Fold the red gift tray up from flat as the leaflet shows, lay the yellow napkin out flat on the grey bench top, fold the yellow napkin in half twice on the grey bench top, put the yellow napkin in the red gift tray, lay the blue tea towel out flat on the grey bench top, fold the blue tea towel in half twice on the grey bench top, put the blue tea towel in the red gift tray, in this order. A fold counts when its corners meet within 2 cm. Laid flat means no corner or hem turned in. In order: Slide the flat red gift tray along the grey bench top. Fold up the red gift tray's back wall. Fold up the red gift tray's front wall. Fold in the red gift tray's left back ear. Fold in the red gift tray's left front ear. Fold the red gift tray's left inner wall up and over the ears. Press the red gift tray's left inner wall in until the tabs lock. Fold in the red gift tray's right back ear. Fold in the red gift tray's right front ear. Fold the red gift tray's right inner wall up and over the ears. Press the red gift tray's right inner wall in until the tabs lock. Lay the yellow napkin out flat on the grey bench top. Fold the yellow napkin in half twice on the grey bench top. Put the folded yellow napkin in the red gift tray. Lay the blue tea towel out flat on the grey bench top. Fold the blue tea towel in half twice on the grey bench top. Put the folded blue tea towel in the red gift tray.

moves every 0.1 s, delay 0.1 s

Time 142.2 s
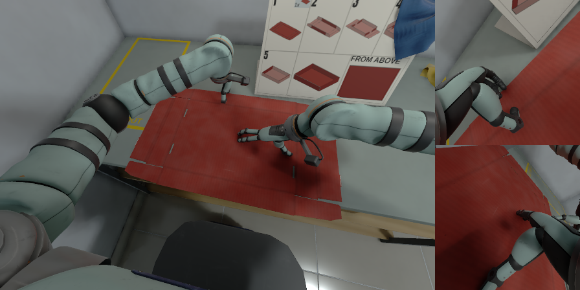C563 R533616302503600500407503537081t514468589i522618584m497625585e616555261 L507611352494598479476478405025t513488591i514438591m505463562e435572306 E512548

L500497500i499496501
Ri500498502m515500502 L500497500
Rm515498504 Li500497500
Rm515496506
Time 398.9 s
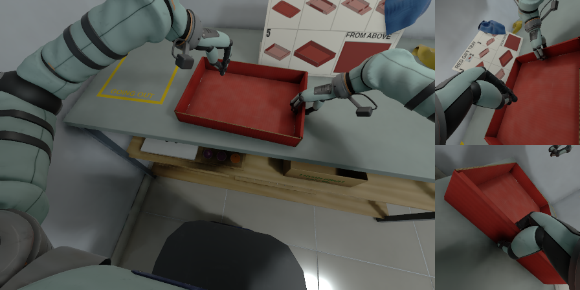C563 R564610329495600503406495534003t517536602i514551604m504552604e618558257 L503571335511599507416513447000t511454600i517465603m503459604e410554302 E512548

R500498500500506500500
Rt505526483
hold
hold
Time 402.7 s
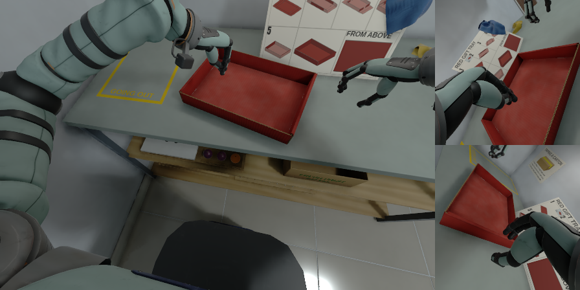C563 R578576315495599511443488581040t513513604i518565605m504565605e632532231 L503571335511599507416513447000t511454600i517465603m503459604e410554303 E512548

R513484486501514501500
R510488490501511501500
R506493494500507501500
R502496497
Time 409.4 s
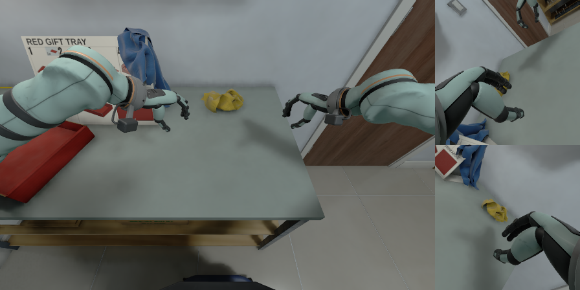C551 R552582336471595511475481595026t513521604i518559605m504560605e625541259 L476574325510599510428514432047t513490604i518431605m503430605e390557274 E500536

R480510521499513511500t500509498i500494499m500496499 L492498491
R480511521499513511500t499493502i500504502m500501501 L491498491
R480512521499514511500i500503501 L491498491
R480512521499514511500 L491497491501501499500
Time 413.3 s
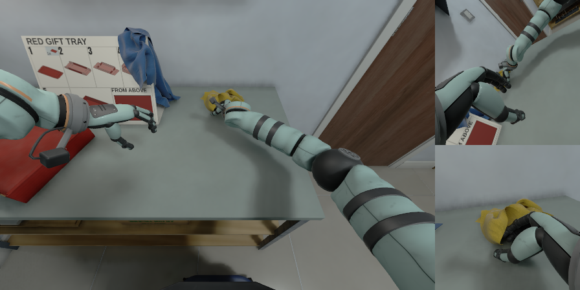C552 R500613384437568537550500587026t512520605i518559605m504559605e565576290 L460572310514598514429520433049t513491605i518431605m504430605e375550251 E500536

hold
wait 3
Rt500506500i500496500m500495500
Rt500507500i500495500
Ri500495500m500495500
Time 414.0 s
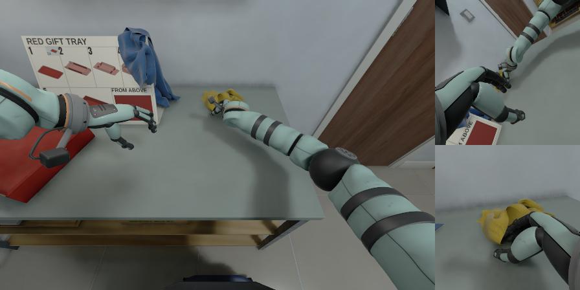C552 R499613384437568537550500586022t513523605i518557605m504557605e564576290 L460572310514598514429520433049t513491605i518431605m504430605e375550251 E500536

Rt500506500i500495500m500495500
Rt500505500i500495500m500495500
Rt500505500i500495500m500495500
Rt500506500i500495500m500495500
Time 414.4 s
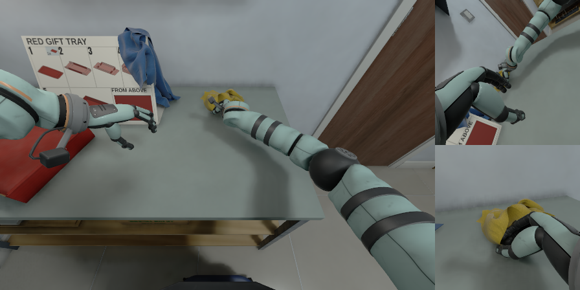C552 R499613384437568537550500586009t513530605i518551605m504551605e564576290 L460572310514598514429520433049t513491605i518431605m504430605e375550251 E500536

Rt500506500i500494500m500495500
Rt500506500i500494500m500495500
Rt500506500i500494500m500494500
Rt500506499i500494499m500494500
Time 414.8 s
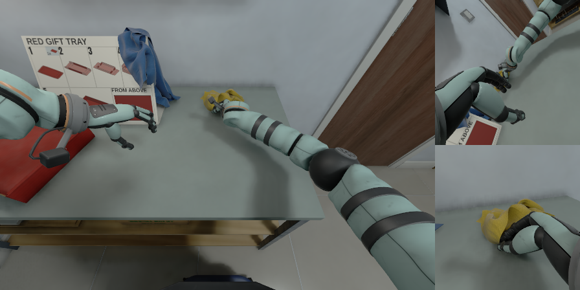C552 R499613384437568537550500586000t513535605i518546606m504546606e564576290 L460572310514598514429520433049t513491605i518431605m504430605e375550251 E500536

Ri500493498m500494500
Rt501512496i499493497m500497498
Rt502519493i498489495m500495496
Rt504527489i498484493m501493495
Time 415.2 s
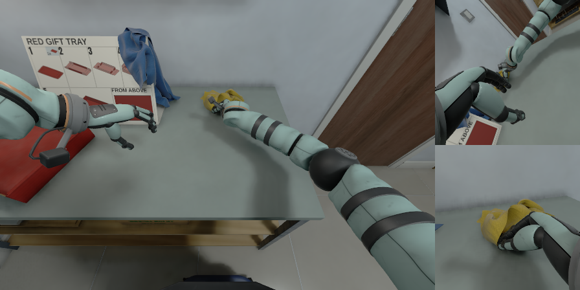C551 R499613384437568537550499586000t512537605i518542605m503541606e564576290 L460572310514598514429520433049t513491605i518431605m504430605e375550251 E500536

Rt505529486i498482491m501491495
Rt506529485i499480490m501491495
hold
Ri497483491
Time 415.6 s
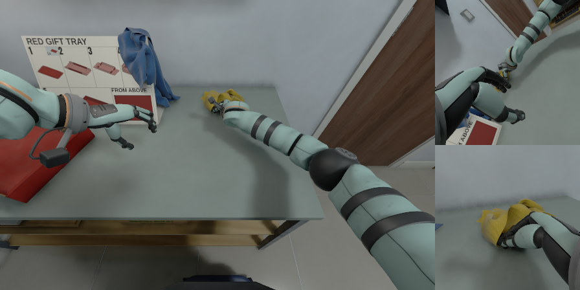C552 R499613384437568537550500586000t512542604i518540605m505542606e564576290 L460572310514598514429520433049t513491605i518431605m504430605e375550251 E500536

Ri497483491
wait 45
Rt504524488i497485492m499491495
Rt502509495i499496497m499499497
Rt501488500i500512501m500510500
Rt502478501i501518501m500515501
Rt502480502i500516501m499515501
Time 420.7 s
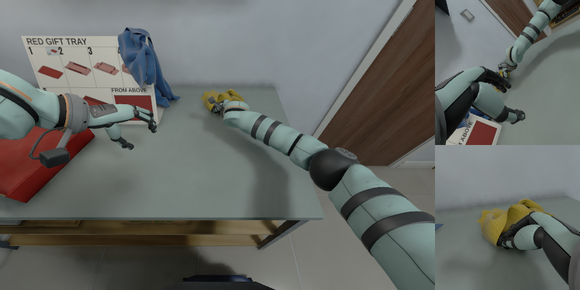C552 R499613384437568537550500586000t511543603i519542605m503544605e564576290 L460572310514598514429520433049t513491605i518431605m504430605e375550251 E500536

Rt501483501i499511500m500510500
Rt500492500m501506500
Rm501504500
Rm501501500
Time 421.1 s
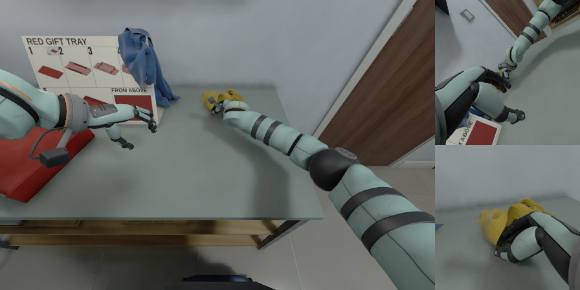C551 R499613384437568537550499586024t513522604i518558605m503558605e564576290 L460572310514598514429520433049t513491605i518431605m504430605e375550251 E500536

hold
Rm500499500
hold
R499498499
R496498500
R493498502
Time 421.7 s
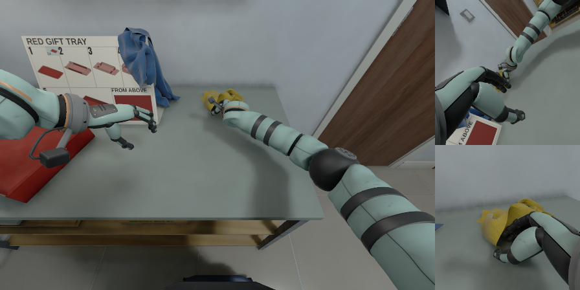C552 R499613384437568537550500586027t513520604i518559605m503559605e563576290 L460572310514598514429520433049t513491605i518431605m504430605e375550251 E500536

R493498502
R493498501
R493498502
R493498501
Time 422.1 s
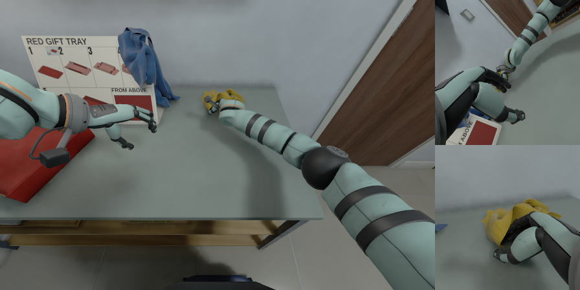C552 R495613386437568537550500586027t513520604i518559605m503559605e557574290 L460572310514598514429520433049t513491605i518431605m504430605e375550251 E500536

R497498500
hold
hold
hold
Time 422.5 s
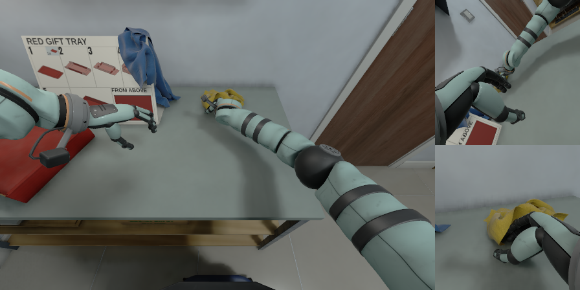C552 R494613386437568537550500586027t513520604i518559605m503559605e556574290 L460572310514598514429520433049t513491605i518431605m504430605e375550251 E500536

hold
hold
hold
R505496492t500497500i500503500m500503500 L503500507500499500500
R509493486 L505501517500498500500
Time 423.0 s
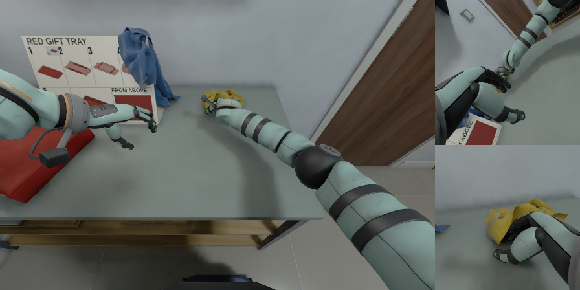C551 R494613386437568537550499586027t513520604i518559605m503559605e558575290 L460572311514598514429520433049t513491605i518431605m504430605e375550253 E500536

R514489481m500502500 L507503526500497500500
R518486478500500499500e534502498 L508504534500496501500
R518486482499497496500 L509506536500496501500
R517487489499494493500 L509507537500496500500
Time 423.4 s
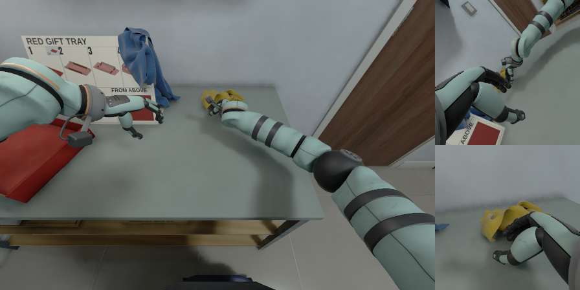C552 R500608378438569537550499586032t513517604i518562605m503561605e572576289 L463574324513598514432519429049t513491605i518431605m504430605e382556264 E500536

R517486496499492490500 L508506537501495500500
R517485500499490487500 L509505537501495500500
R517485502499490486500 L510506537501496501500
R516485503499490487500 L512507537501496501500
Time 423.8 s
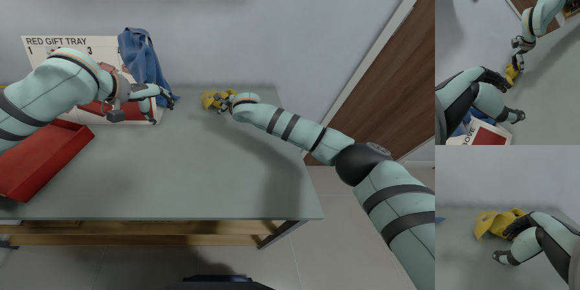C552 R506604377444577530540493591032t513517604i518562605m503561605e577570290 L466577339512598514436518425049t513491605i518431605m504430605e389559272 E500536

R516486502498490487500 L514507535501495500500
R515487502498490486500 L515507534501495500500
R514488503500490486500 L516508533501496500500
R513490505501491487500 L516510532501496500500
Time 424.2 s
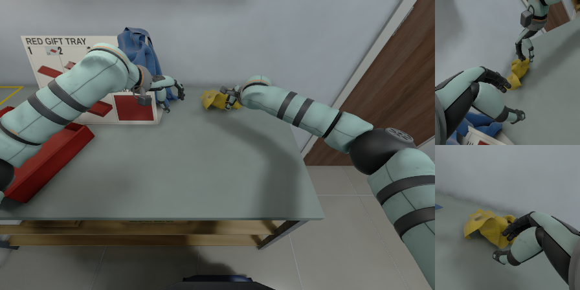C552 R514599378460589520522488597032t513517604i518562605m503561605e580560292 L472581357511598514441518421049t513491605i518431605m504430605e404563283 E500536

R511493508502491487500 L518511532501496501500
R509496510503491486500 L519511532501496501500
R508497510504492486500 L520511532501496500500
R508497510504492486500 L521511531501496500500
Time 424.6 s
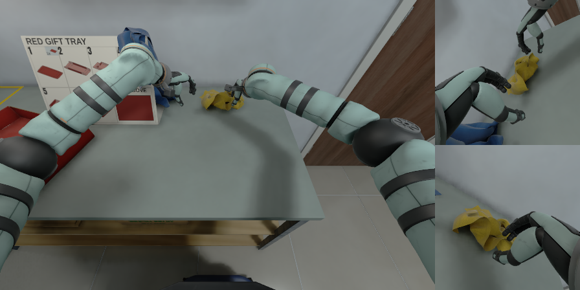C552 R520597382477595519505482598032t513517604i518562605m503561605e577557293 L480587371509599514445517418049t513491605i518431605m504430605e420563291 E500536

R509497510504491486500 L520511530501496500500
R509498510504492487500 L519510529501496500500
R507498507504493490500 L515508523501496500500
R505497504503495493500 L510506516
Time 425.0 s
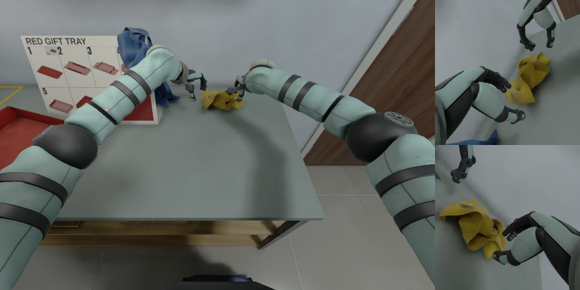C552 R524597387493597522488477597032t513517604i518562605m503561605e574555294 L489592385509599513450516415049t513491605i518431605m504430605e439560295 E500536

R503497501501498496500 L505502507
L501499500501499501500
hold
hold
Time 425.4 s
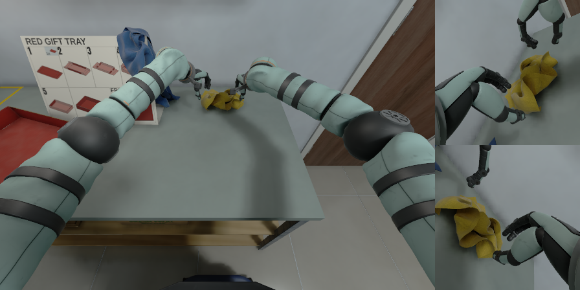C552 R525597388497597523484476596032t513517604i518562605m503561605e573555294 L491594389508599514451516414049t513491605i518431605m504430605e444558295 E500536

hold
hold
L499498496
R499499497 L499498495
hold
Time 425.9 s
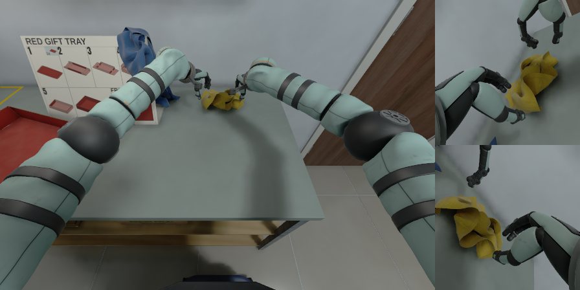C552 R525597388497597523484476596032t513517604i518562605m503561605e573555294 L491594388507599514451516414049t513491605i518431605m504430605e443559295 E500536

hold
hold
R501497498 L500496497
R500496498e500500503 Le499504502
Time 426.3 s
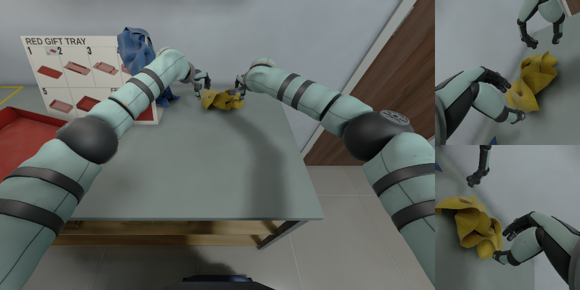C552 R525597388497597523484477596032t513517604i518562605m503561605e573555294 L491594388507599514451516414049t513491605i518431605m504430605e443559295 E500536

R500496497e504503505 L499496497e495510505
Re506509506 Le493514507
Re506511507 Le492515508
Re506513508 Le492517509
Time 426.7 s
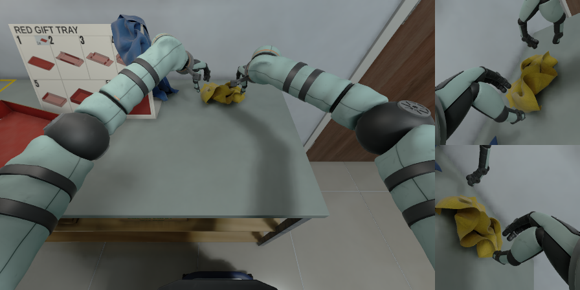C553 R525591384497597523484477596032t513517604i518562605m503561605e576550292 L491587385507599514451516414049t513491605i518431605m504430605e440556294 E500536

R500497498e505513508 L500497497e493516509
R500497499e503511507 L500497498e496513508
R500498498e501510506 L500498498e499510506
R500499498 L500499498
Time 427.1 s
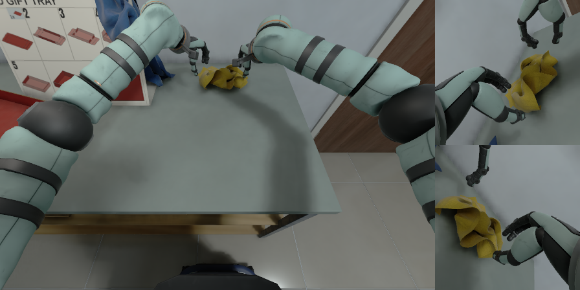C557 R525579378497597523484477596032t513517604i518562605m503561605e580544289 L491576378507599515451516414049t513491605i518431605m504430605e435553291 E500536

L500498497
R500497498
hold
hold
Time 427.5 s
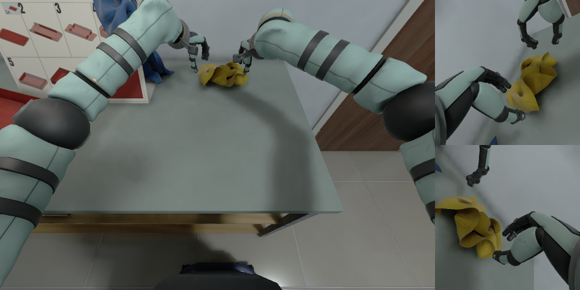C556 R525579378497597524484476596032t513517604i518562605m503561605e580544289 L491575378507599515451516414049t513491605i518431605m504430605e435553292 E500536

hold
R499501499500501500500 L500503499499498500500t500495500i500505500m500504500
R499502500499502499500 L501506499498495500500t500496500i500503500m500501500
R499504502497503499500 L502511499497492501500t501487498i500508499m500504499
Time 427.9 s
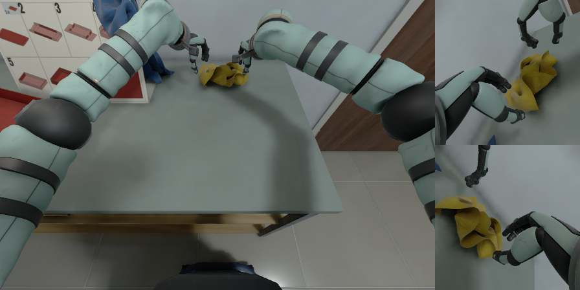C556 R525580378498597523485477596032t513517604i518562605m503561605e579544289 L491577378507599513454515412043t513489605i518433605m504432605e436553291 E500536

R499505504497504500500 L503515499496490502500t500498500i500502500m500503500
R499506504497505500500 L503517499496489502500t500491499i500506500m500504500
R499507503497504499500 L504516498496489501500t499504501i500498501m500501501
R499508502497503499500 L503516498496490501500
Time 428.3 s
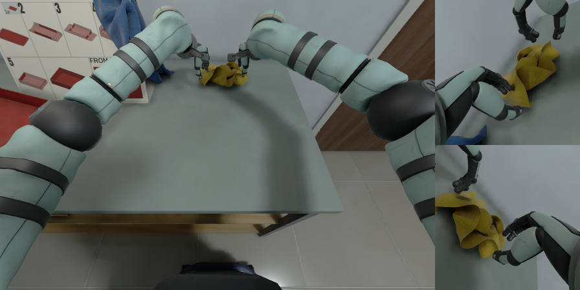C556 R524583380500598518491482598032t513517604i518562605m503561605e575545290 L492584378503600508467509406033t513482604i518438605m504435605e439554292 E500536

R499510502498503500500 L502515498497491502500t500505500i500497500
R499512501 L501516498
R500513501 L501516497
R500510501 L500513498
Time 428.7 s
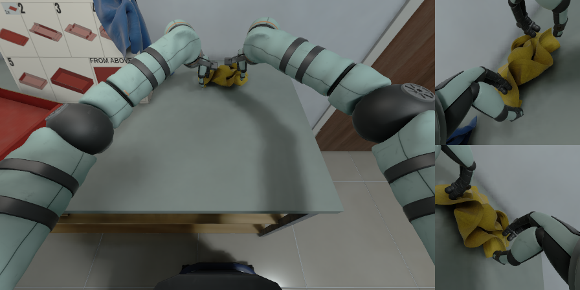C556 R524589382500599515494485599032t513517604i518562605m503561605e570547291 L493593378501600505476505403039t513486604i518435605m504435606e444557291 E500536

R501506500 L499509498
L499503498
R500500498
hold
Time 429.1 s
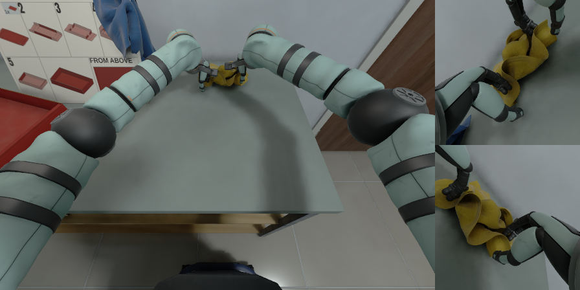C556 R524591382500599516494484599032t513517604i518562605m503561605e569549291 L493596379501600505476505403039t513487604i518435605m504435606e444558291 E500536

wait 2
Rt500503500i500498500m500497500
Rt500505500i500496500m500495500
Ri500496500m500495500
Rt500504500i500496500m500495500
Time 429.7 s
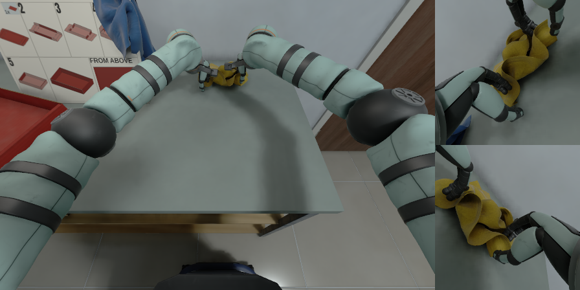C556 R524591383500599516494484599026t513520604i518559605m503558605e569549291 L493596379501600505476505403039t513487604i518435605m504435606e444558291 E500536

Rt500504500i500496500m500495500
Ri500496500m500495500
Rt500503500i500496500m500495500
Rt500503500i500495500m500495500
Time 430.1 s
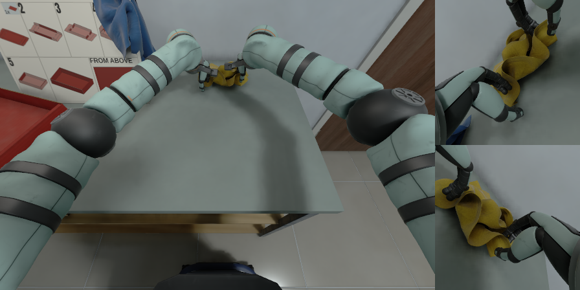C556 R524591383500599516494484599018t513524604i518555605m503553605e569549291 L493596379501600505476505403039t513487604i518435605m504435606e444558291 E500536

Rt500504500m500495500
Rt500504500i500495500m500495500
Rt500504500i500495500m500495500
Rt500504500i500495500m500495500
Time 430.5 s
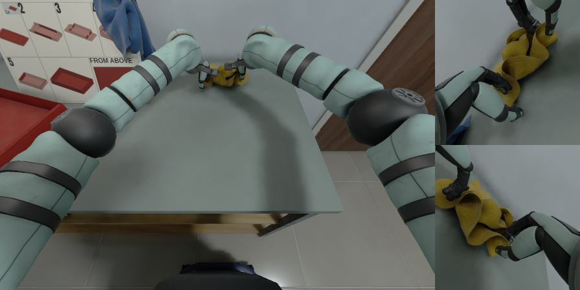C556 R524591383500599516494484599009t513528604i518550605m503547605e569549291 L493596379501600505476505403039t513487604i518435605m504435606e444558291 E500536

Rt500504500i500495500m500495500
Rt499504500i500495500m500494500
Rt499504500i500495499
Rt500505500i500494499
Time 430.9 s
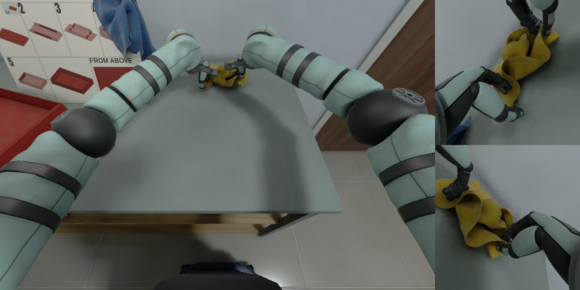C556 R524591383500599516494484599000t513532605i518544606m503541606e569549291 L493596379501600505476505403039t513487604i518435605m504435606e444558291 E500536

Rt500506500i500494498m500497499
Rt500507500
Rt501510497i499495498m500495498
Rt502520491i498488495m501492495 L500499497
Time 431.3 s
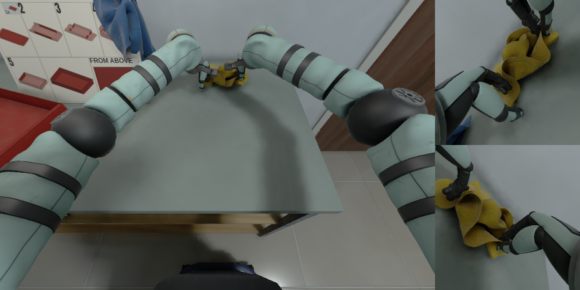C556 R524591383500599516494484599000t512532606i519542605m503540607e569549291 L493596379501600505476505403039t513487604i518435605m504435606e444558291 E500536

Rt504531485i497481490m502489493 L500500497
Rt504532485i496481490 L499501498
Rt503530486
hold
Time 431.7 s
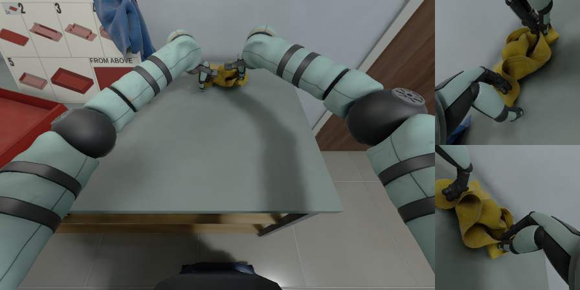C556 R524591383500599516494484599000t513536605i519541605m503538605e569549291 L493596379501600505476505403039t513486604i518435605m504435606e444558291 E500536

Rt504529485
L500501498t499500501
hold
R500498498
hold
Lt500501500
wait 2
Lt500495500i500505500m500506500
hold
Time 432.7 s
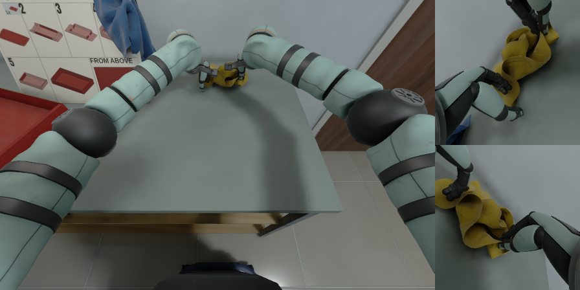C556 R524591383500599516494484599000t512536605i519541605m503538605e569549291 L493596379501600504476505403039t513486605i518435605m504435606e445558291 E500536

Li500505500m500506500
Lt500494500i500505500m500506500
L499501499i500505500m500506500
Lt500494500i500505500m500506500
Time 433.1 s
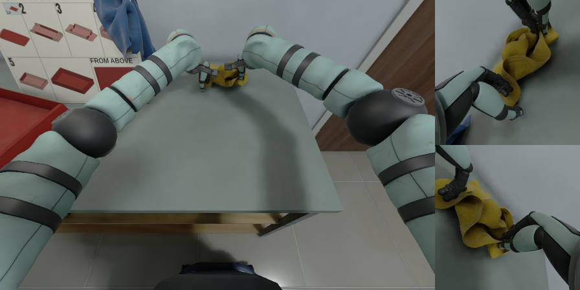C556 R524591383500599516494484599000t512536605i519541605m503538605e569549291 L493596379501600504476505403030t513485605i518442605m504443606e445558292 E500536

Lt500493499i500505500m500506499
Lt500492499i500505500m500506499
Lt500492499i500505500m500506500
Li500505500
